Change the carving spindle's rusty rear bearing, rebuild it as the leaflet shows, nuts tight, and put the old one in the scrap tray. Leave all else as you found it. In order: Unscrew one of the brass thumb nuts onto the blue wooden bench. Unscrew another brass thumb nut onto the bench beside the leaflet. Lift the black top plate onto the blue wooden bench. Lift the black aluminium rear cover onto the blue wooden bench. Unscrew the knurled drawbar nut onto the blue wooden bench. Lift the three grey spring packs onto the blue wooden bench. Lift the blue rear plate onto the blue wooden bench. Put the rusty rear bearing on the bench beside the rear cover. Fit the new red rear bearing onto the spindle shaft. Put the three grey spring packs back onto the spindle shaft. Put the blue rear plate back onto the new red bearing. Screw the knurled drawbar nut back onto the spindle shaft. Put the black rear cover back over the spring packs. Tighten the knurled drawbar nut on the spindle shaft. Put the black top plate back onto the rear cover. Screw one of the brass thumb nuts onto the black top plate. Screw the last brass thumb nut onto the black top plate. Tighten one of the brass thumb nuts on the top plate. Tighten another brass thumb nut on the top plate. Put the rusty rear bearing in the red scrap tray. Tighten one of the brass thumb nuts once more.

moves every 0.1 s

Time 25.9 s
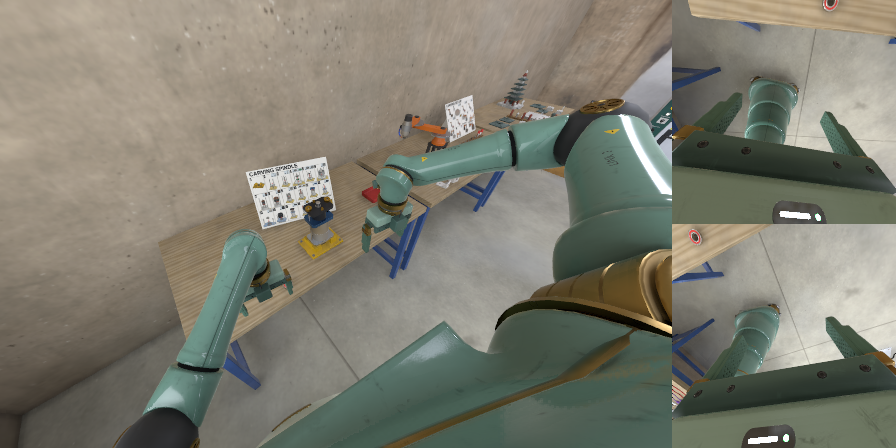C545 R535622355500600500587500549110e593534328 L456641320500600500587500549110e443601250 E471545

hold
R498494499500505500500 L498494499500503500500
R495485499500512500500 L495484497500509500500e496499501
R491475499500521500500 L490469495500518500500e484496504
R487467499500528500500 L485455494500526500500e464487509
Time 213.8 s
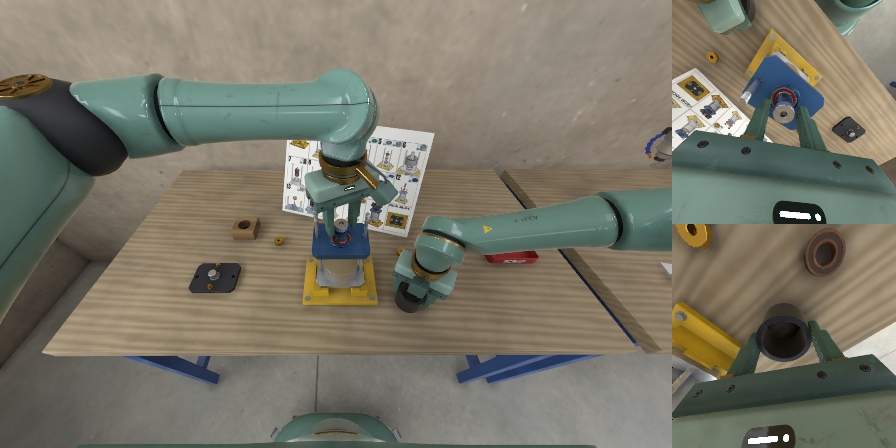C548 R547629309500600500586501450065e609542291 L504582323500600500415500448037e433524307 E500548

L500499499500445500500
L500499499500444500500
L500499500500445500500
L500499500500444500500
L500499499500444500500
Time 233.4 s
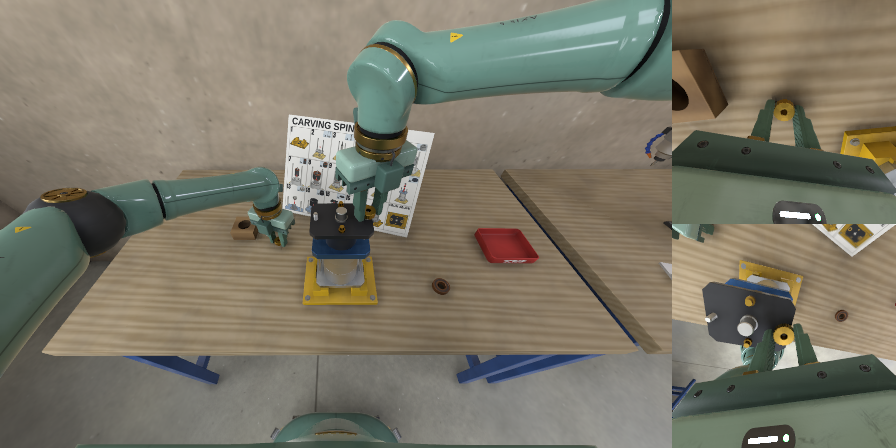C547 R516573324500600500590500543027e583507298 L459634354500600500593500464027e414555302 E500548

hold
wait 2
R500504500500523500500
R500504500500546500500
R500504500500556500500
R500504501500556500500
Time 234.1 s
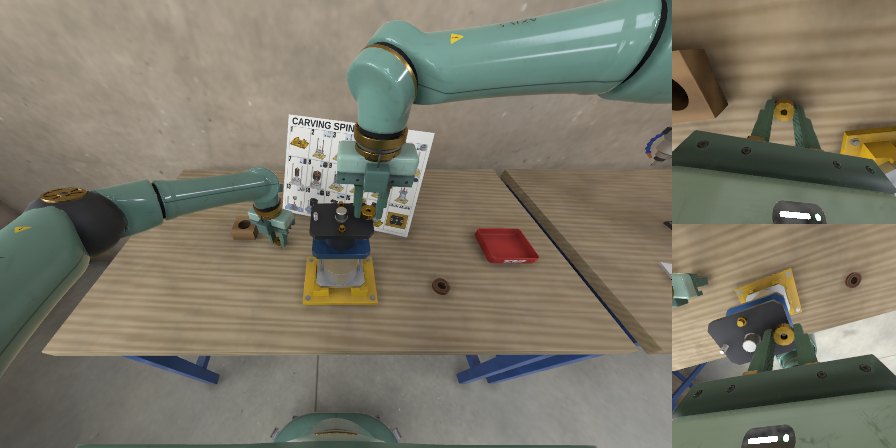C547 R516573324500600500598500481027e583508298 L459634354500600500593500464027e414555302 E500548

R500504501500557500500
R500504500500556500500
R500504500500556500500
R500504500500557500500
R500504500500557500500
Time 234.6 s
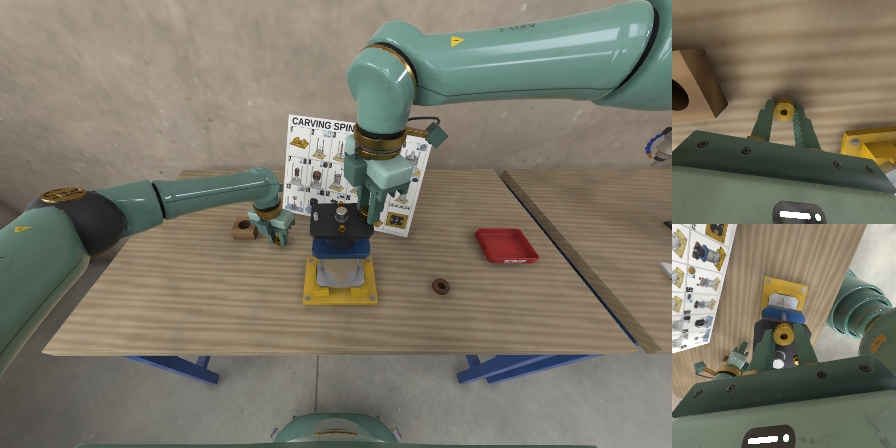C547 R516573324500600501533501406027e583510299 L459634354500600500593500464027e414555302 E500548

R500504500500556500500
R501504500500557500500
R501504500499557500500
R501504500499557500500
R500504500500556500500
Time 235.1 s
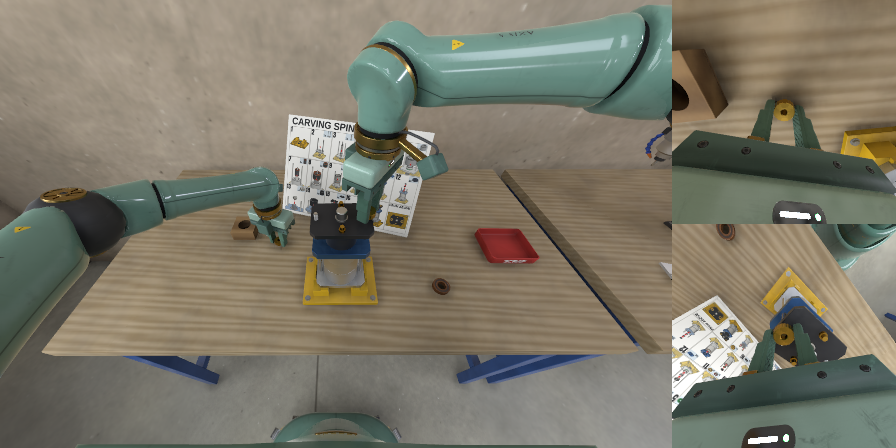C547 R516573324500600500435500424027e584512300 L459634354500600500593500464027e414555302 E500548

R500504500500557500500
R500503499500557500500
R500503499499557500500
R500503499499556500500
R500502499500556500500
